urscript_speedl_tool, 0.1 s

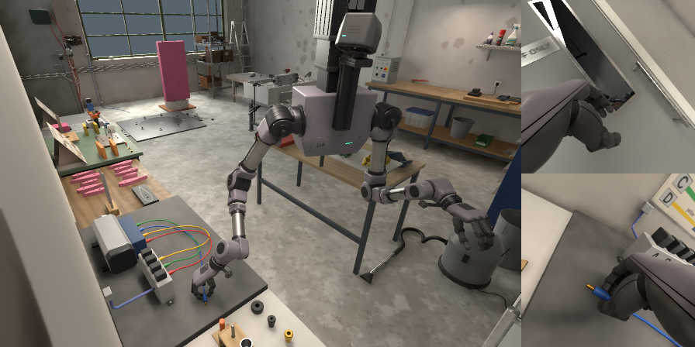R -213 975 762, 2 100 -6, -96 0 -26, 16, tips 15 30 124, 22 63 125, 5 61 125, -11 40 66, -27 37 59. L 663 605 657, 14 75 -64, -13 66 74, 38, tips 15 -21 125, 23 -73 125, 5 -73 125, -11 -40 66, -27 -38 59. Base. Camera 989, 1 48 88, 100 -1 0

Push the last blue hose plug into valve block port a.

speedl(in_tool([0.000, 0.002, 0.005, 0.00, 0.00, 0.00]), a=5) # right
rq_move(230) # right
set_thumb([0.000, 0.013, 0.000]) # right
set_index([-0.001, -0.012, 0.000]) # right
set_middle([0.000, -0.015, -0.001]) # right
set_ring([0.000, 0.000, 0.000]) # right
set_little([0.000, 0.000, 0.000]) # right
speedl(in_tool([0.000, 0.000, 0.000, 0.00, 0.00, 0.00]), a=5) # left
rq_move(155) # left
set_thumb([0.000, 0.000, 0.000]) # left
set_index([0.000, 0.000, 0.000]) # left
set_middle([0.000, 0.000, 0.000]) # left
set_ring([0.000, 0.000, 0.000]) # left
set_little([0.000, 0.000, 0.000]) # left
set_base([0.000, 0.000, 0.00])
